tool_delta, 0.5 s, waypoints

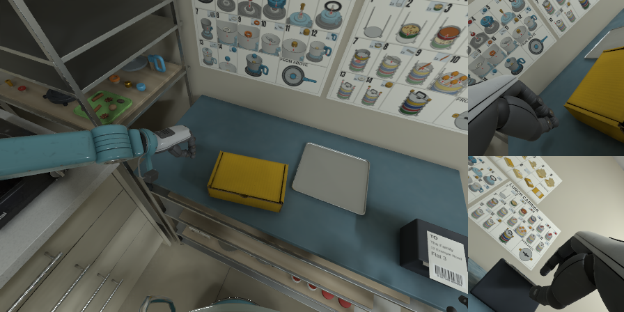R 451 537 33, 38 47 80, 20 -88 42, 11, tips 15 28 125, 15 65 125, 6 43 74. L -122 488 387, 23 96 17, -60 27 -75, 0, tips 13 -49 121, 21 -46 124, 5 -50 125. Base. Head 0 52. Camera 620, 0 79 62, 100 0 0

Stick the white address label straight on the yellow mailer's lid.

R504508522500499500501i500500500m500500501 L500500500500500500500t507472483i497520488m500512493 B500500500 E501500
